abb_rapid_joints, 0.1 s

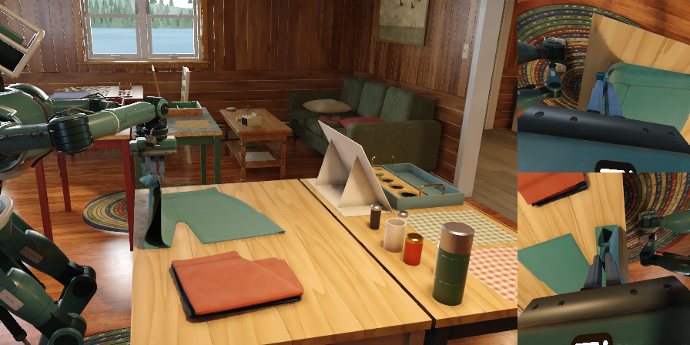R joints 106 46 -99 99 -78 91 -38, 471 -218 1004, -1 0 -100, -100 0 1, 8. L joints 81 47 -86 104 83 -89 -34, 453 204 889, 0 0 -100, 100 -1 0, 6. Torso joints 366. Base. Camera 393 -1573 1462, 26 91 -31, 96 -27 1
T_ROB_R: MoveAbsJ [106.1,46.5,-98.9,98.7,-78.3,91.4,-38.4], vmax, fine, tool0;
T_ROB_R: g_MoveTo 8.1;
T_ROB_L: MoveAbsJ [80.5,47.4,-85.9,104.1,83.3,-88.8,-33.8], vmax, fine, tool0;
T_ROB_L: g_MoveTo 5.7;
Set_torso [366.3];
Set_base [0.0,0.0,0.0];

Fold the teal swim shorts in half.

T_ROB_R: MoveAbsJ [105.9,46.2,-99.0,98.0,-78.4,91.4,-38.7], vmax, fine, tool0;
T_ROB_R: g_MoveTo 5.5;
T_ROB_L: MoveAbsJ [80.4,47.1,-86.0,103.4,83.3,-88.7,-34.2], vmax, fine, tool0;
T_ROB_L: g_MoveTo 4.6;
Set_base [9.6,0.4,0.0];
